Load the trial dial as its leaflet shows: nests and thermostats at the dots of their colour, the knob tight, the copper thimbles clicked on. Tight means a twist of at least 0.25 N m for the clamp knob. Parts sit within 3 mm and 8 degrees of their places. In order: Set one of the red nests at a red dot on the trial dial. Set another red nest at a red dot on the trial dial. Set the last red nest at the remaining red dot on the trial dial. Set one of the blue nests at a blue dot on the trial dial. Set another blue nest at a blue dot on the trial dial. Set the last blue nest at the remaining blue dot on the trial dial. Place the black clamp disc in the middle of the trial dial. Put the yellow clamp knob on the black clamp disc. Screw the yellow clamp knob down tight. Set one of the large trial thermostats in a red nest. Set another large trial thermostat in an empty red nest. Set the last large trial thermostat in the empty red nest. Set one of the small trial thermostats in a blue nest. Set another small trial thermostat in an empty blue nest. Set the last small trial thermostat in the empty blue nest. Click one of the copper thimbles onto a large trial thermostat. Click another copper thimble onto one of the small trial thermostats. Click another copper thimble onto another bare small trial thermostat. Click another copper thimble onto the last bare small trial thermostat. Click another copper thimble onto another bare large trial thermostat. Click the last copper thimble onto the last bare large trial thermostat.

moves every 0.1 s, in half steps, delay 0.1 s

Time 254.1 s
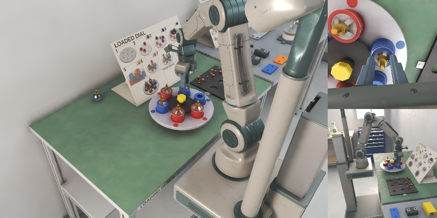C541 R526699522500600500544500590026e548589455

R496454494500500500510
R474438471
R446440445
R418456429500502500500
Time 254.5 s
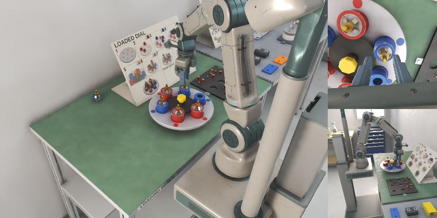C541 R522690519500600500544500590036e552586447

R402474424500504500500
R389492429498504499500
R382502437498504499500
R375512451500504500500
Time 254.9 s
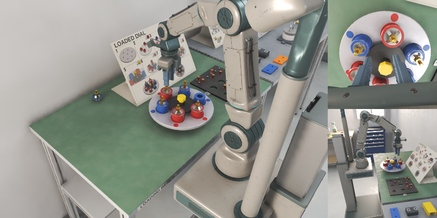C541 R502685504500600500546500589036e549586443

R373518466500506500500
R370522482500506500500e415530524
R367526498499506502500e405540526
R369530514499504502500e402550533
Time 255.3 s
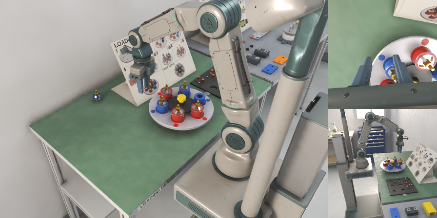C541 R475689498501600500550500587036e532592448

R372534531500504500500
R379536547502504501500
R382536559501504503500
R391536572501504503500
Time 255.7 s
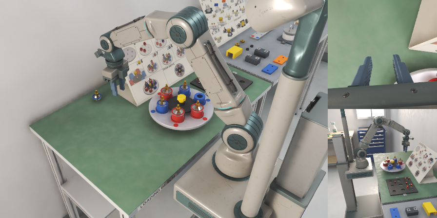C541 R450696504501600500552500585036e512606457

R400538583501504503500
R413536584502504501500
R428532579
R450528563
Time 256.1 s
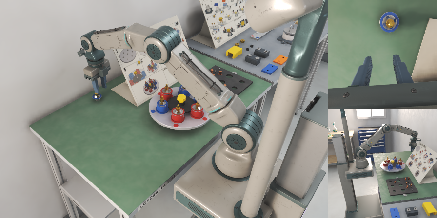C541 R430703520501600500555500584036e497629469

R470522543499500502500
R487510525
hold
R501500503
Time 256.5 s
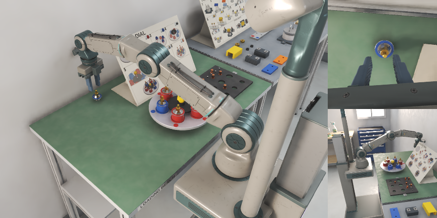C541 R424707528500600499555500584036e494640475

hold
R502504501
R504522502
R505540502
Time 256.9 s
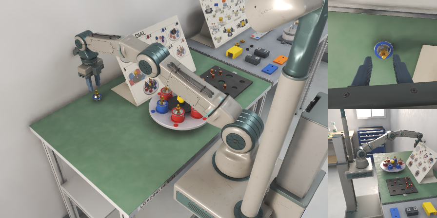C541 R425707528500600500555500584036e494640474

R505546502
R504536502502500501490
R502520501
hold
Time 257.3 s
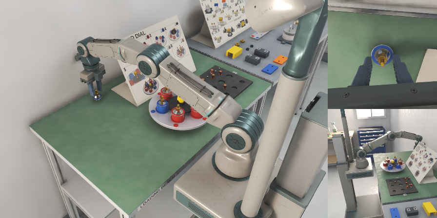C541 R425715528500600500555500584026e494641475

hold
R500500500500500500474
hold
hold
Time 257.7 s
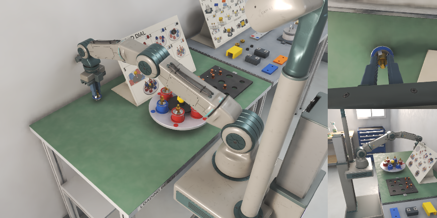C541 R425716528500600500555500584015e494641475

hold
hold
hold
R502476495
R511450485
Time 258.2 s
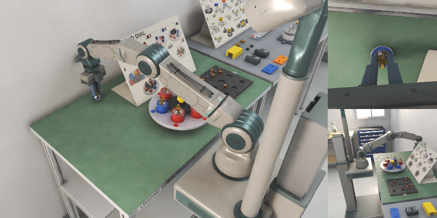C541 R425715528500600500555500584015e494640474

R533430456
R558428427
R577430411
R592438412
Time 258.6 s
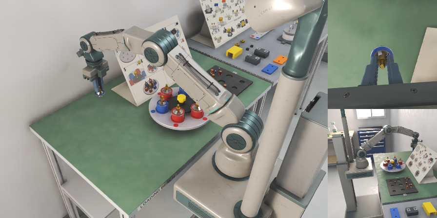C541 R435701515499600501555500584015e503618464

R600446417
R607448423
R613450432
R620454442
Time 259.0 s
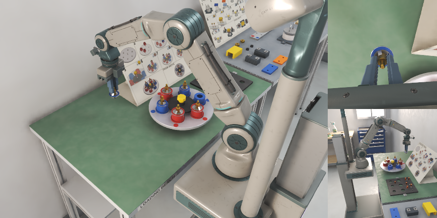C541 R456690499499600501555500584015e522597451

R626458453
R631462462
R635466477
R636470488
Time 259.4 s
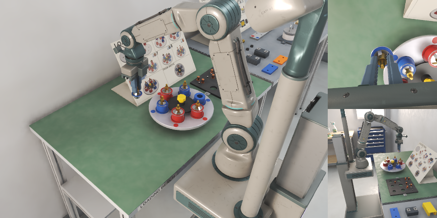C541 R482682490499600501555500584015e545586440

R637474502498500499500
R638480515
R637490530
R635498540
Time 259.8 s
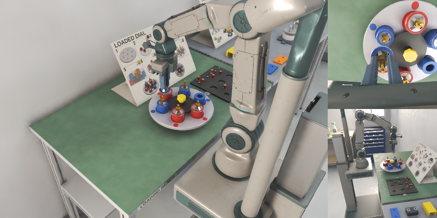C541 R510678492499600500555500584015e563583432

R630510551
R623520559
R602538561
R581552554
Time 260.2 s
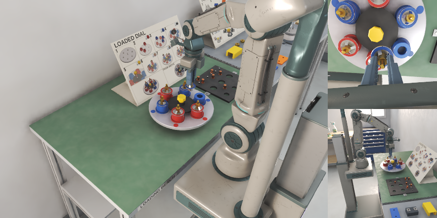C541 R535683503499600500555500584015e566582432

R551554538
R526544520
R509526509
hold
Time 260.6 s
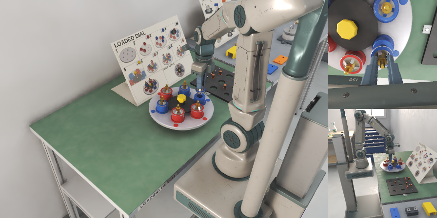C541 R542692508500600500555500584015e562583438

hold
hold
R498500499
R498504499
R498508499
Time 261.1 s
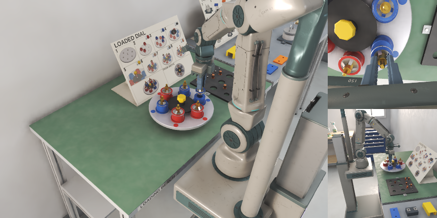C541 R542692508500600501555500584015e561583438

R500510500
R500512500
R500512500
R500512500
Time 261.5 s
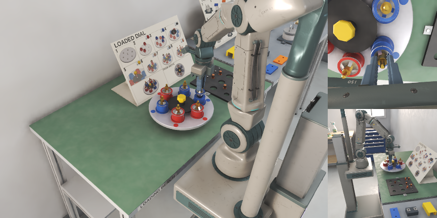C541 R542694508500600500555500584015e560584439

R500510500
R501510498
R500510500
R500510500
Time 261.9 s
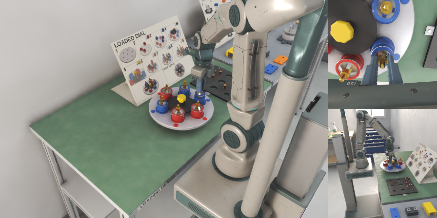C541 R542697508500600501555499584016e559584441

R500512500
R500510500
R500506500
hold
